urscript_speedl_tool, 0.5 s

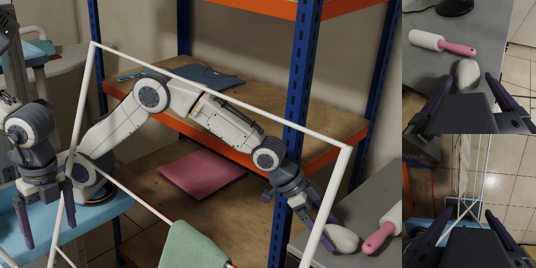R -297 602 678, 0 100 0, -72 0 -69, 80. L 312 685 774, 63 73 -25, -36 0 -93, 79. Camera 717, 1 48 88, 100 -1 0

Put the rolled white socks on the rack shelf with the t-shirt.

speedl(in_tool([0.000, 0.000, 0.000, 0.00, 0.00, 0.00]), a=5) # right
rq_move(0) # right
speedl(in_tool([-0.001, -0.001, 0.021, 0.00, -0.01, 0.00]), a=5) # left
rq_move(35) # left
